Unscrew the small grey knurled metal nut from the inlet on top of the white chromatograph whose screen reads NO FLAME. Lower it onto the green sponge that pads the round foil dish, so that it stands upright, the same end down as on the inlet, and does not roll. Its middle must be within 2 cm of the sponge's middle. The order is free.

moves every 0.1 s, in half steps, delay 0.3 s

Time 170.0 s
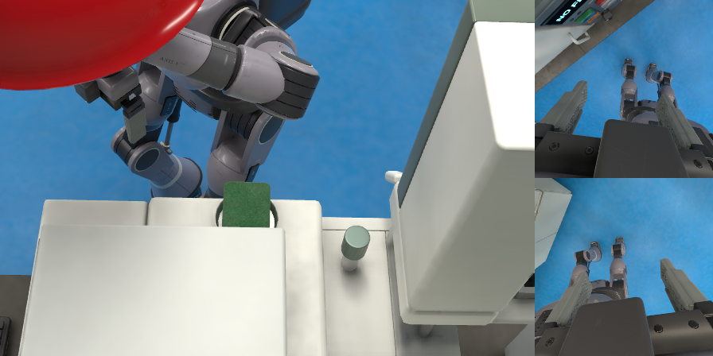C560 R361755515500600500430501572094e359733579 L449748425500600499431500572094e513727424

hold
R500494500 L500494500
R500480500e500482500 L500480500e500482500
R500464500e500464500 L500464500e500464500
R500454500e500454500 L500454500e500454500
R500452500e501454499 L500452500e499454501
R500456500e501456499 L500456500e499456501
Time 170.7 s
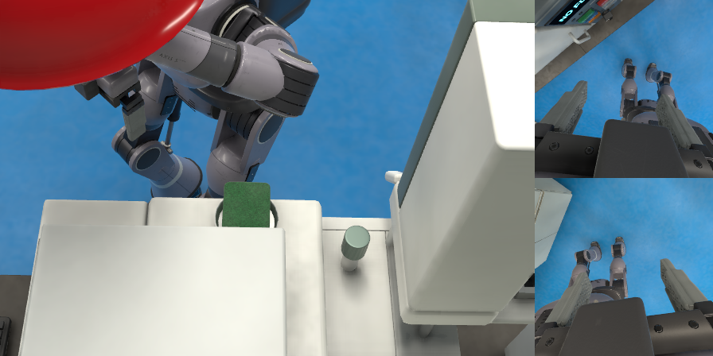C560 R361752515501600500430501572094e359731579 L449745425500600499431500572094e513726424

R500466500e499462501 L500468500e503462497
Re497478503 L500484500e503478497
R500498500
hold
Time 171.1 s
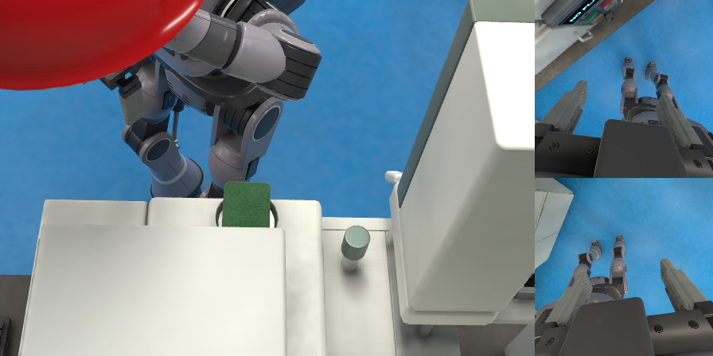C560 R361742515501600500430501572094e359722579 L449736425500600499431500572094e513716425

hold
hold
L507508496500492508494
L515518490500484517487
L525526486502478527500
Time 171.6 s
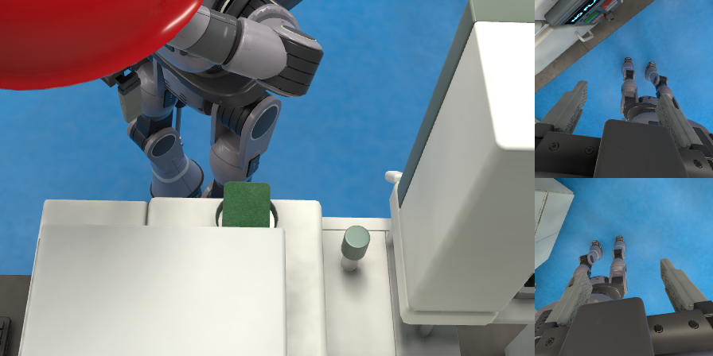C560 R361741515501600500430501572094e359719579 L449735425500600499431500572094e513713424

L530526484503476534485
L534520483506474540500
L539514480509472540494
L548508477509472540500
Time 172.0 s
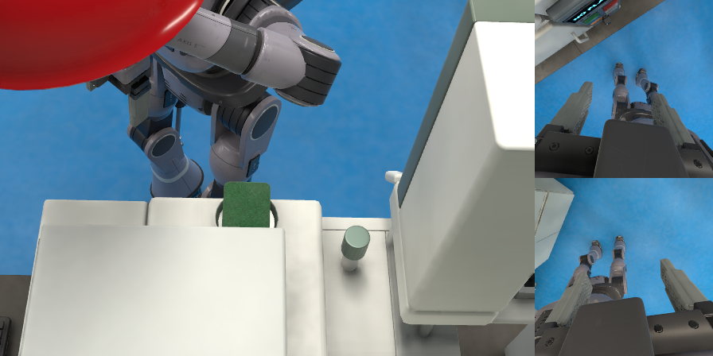C560 R361741515501600500430501572094e359719579 L452738423488599499424492565081e522718422

L558504473507470538494
L572500467507470535500
L585496463507468530493
L595494461507470524500
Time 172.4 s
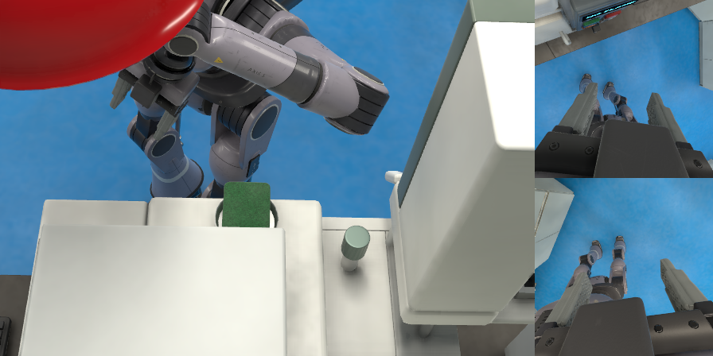C560 R361741515501600500430501572094e359719579 L459741419463593499419469550068e541733421

L590494466504474516500
L558496478501482507500
L520498491
hold
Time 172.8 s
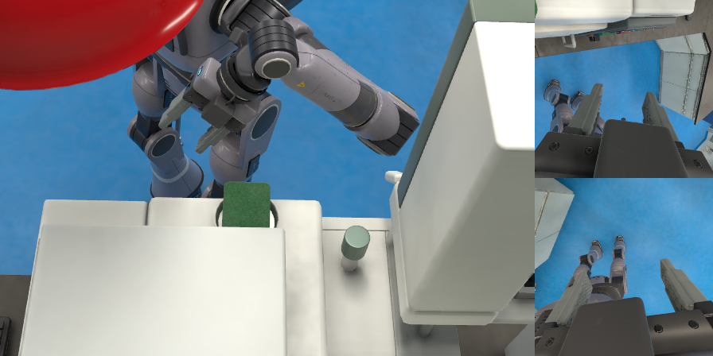C560 R361741515501600500430501572094e359719579 L478741411440580492422444526055e555753425

hold
hold
hold
hold
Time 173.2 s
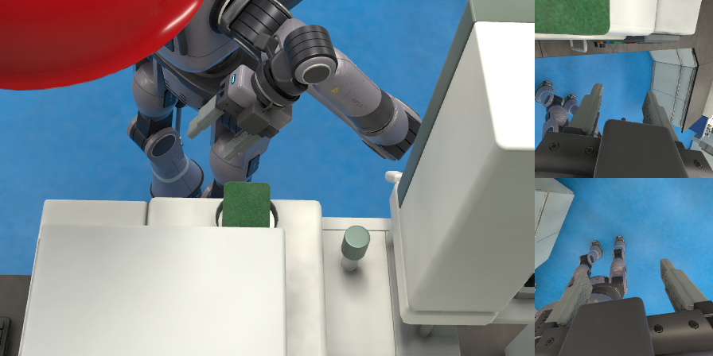C560 R361741515501600500430501572094e359719579 L485740408438578488422441520055e558758426

hold
hold
hold
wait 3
L500498500e504496504
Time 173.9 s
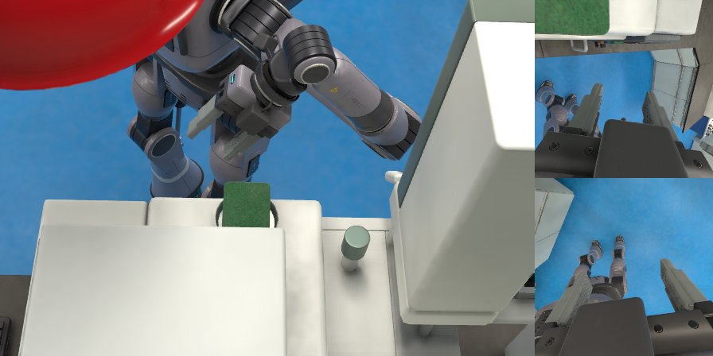C560 R361741515500600500430501572094e359719579 L485740408439578488422441520055e558757426

Le506494506
hold
hold
hold
hold
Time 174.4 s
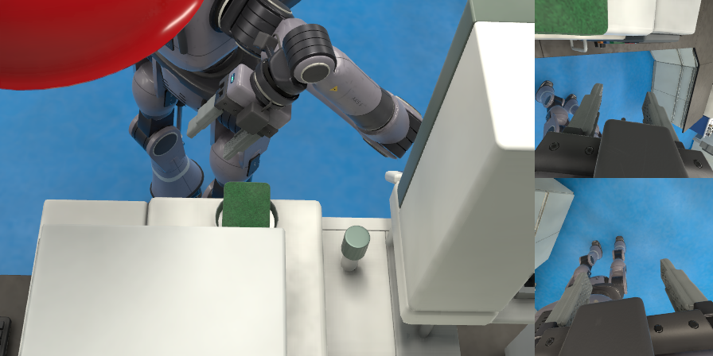C560 R361741515500600500430501572094e359718579 L485740408439578488422441520055e558757427

Le507494507
Le511490511
Le517482523
Le526470531
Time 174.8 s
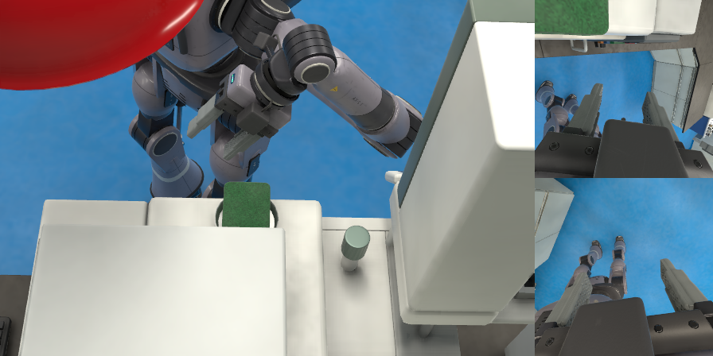C560 R361741515501600500430501572094e359719579 L485740408438578488422441520055e558757427

Le533452544
Le539438555
L496492504497502497494e537428562
L525490494499494499500e536448563
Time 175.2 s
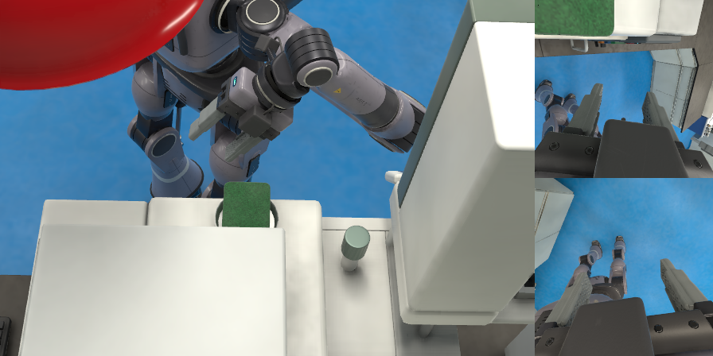C560 R361741515501600500430501572094e359719579 L486741407438577489422440519055e560756429

L571490477503482500500e534482559
L600484467506476497504
L607480465508476489500e516476541
L597476461513474479500e499450527
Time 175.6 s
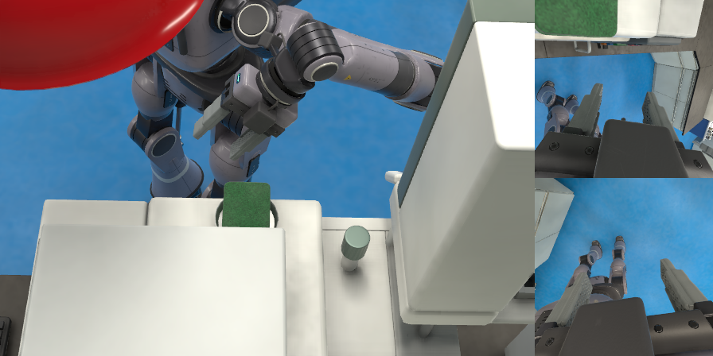C560 R361741515501600500430501572094e359719579 L489739406439578486421441517049e568745441

L582474454517472472500e480420520
L563480447520468469500e462398516
L545488443518468467500e449402503
L535494445517466466500
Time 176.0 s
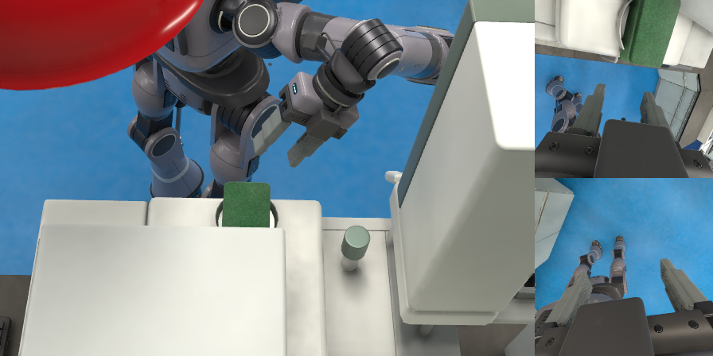C560 R361741515500600500430501572094e359719579 L511734398450584481414448497049e571739449

L531502446514464469500
L534506449511462469500
L534504455507464470500
L531500463503468472500
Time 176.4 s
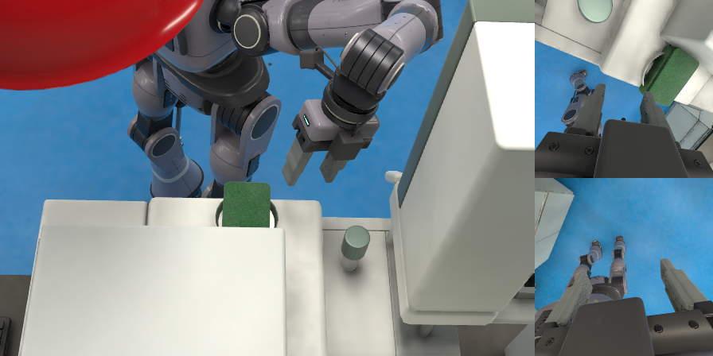C560 R361741515500600500430501572094e359719579 L521732387475596485409472470049e562720450

L530498470500470475500
L524498479500478480500
L520498486500484486500
L511498491499490490500
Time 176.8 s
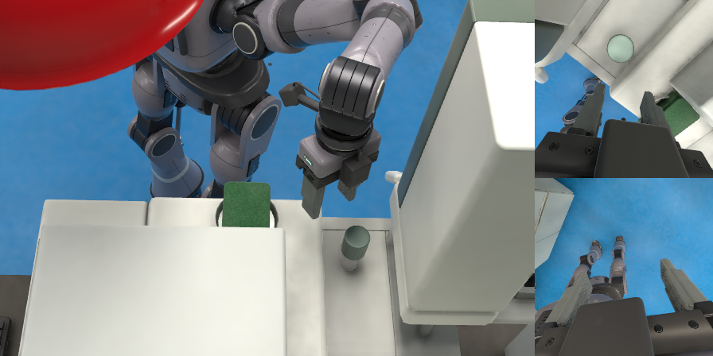C560 R361741515500600500430501572094e359719579 L528733377500599486416493446049e550711446

L506500497
hold
hold
L506514491501500501496
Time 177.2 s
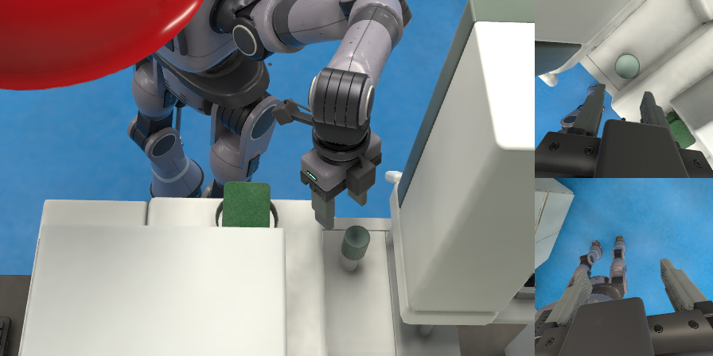C560 R361741515500600500430501572094e359719579 L531732374511598487422500437049e545708444

L513526484
L518534479500500500500
L520534480497500500506
L515530484
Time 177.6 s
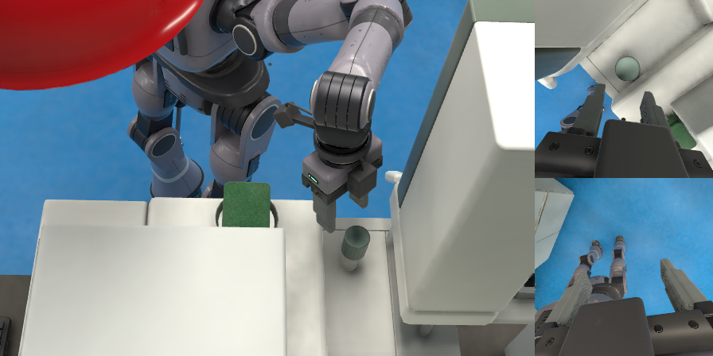C560 R361741515501600500430501572094e359719579 L532733374511598487422500437049e546708444

L511526486500500500500
L508518489
L507512493500500500460
L503506497500500500460
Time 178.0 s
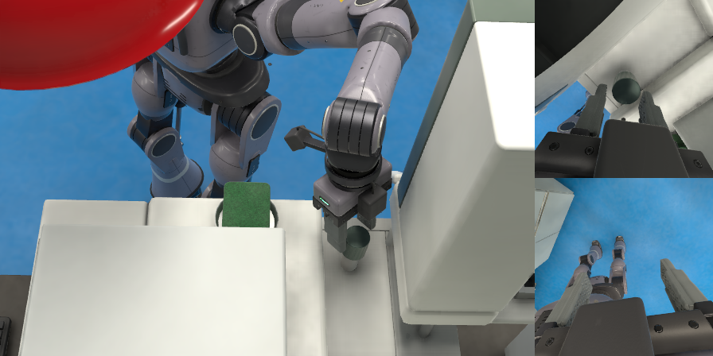C560 R361741515500600500430501572094e359719579 L536741370511598486422500437045e548712442

L500502500500500500460
hold
L500500500500500500460
hold
